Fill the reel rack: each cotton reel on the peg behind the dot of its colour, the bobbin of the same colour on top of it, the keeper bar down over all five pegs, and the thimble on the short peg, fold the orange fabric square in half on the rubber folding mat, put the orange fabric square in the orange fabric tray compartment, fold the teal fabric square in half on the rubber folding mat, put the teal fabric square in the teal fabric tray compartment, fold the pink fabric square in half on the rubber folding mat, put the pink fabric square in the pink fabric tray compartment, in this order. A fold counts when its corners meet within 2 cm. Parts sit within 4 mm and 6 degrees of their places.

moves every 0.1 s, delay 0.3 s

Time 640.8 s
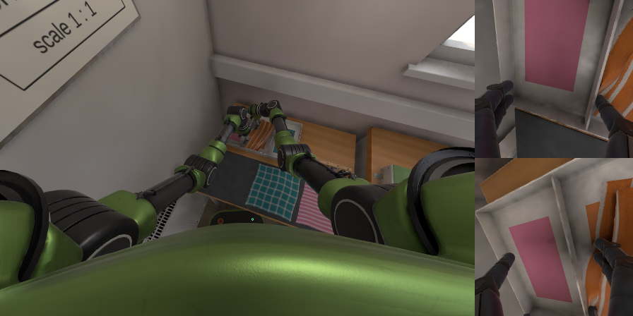C566 R517708411471594517581534453119t500432645i512567646m488568646e551632311 L498708379469594513589533469119t500569645i512433647m488432647e466634299 E497566

L498500496
L498500495
Ri500500501 L497500495
L497501494
L497501494
L498500494
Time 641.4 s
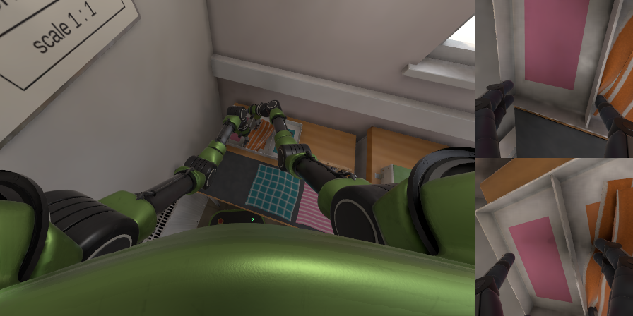C566 R517708411471594517581534453119t500432645i512567646m488567647e551632311 L498708378469594513589533469119t500569646i512433647m488432647e465635298 E497566

L498500495
L498500495
L497500495
L498501496
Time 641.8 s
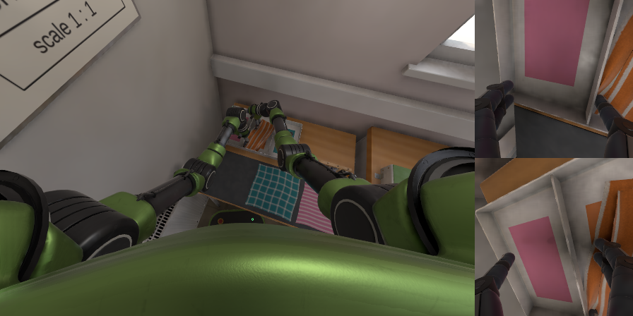C566 R517708411471594517581534453119t500432645i512567647m488567647e551632311 L497708377470594513589533469118t500568646i512433647m488432647e465636296 E497566

hold
Rm500500499 L499500499
hold
Ri500500499 Lt500499500
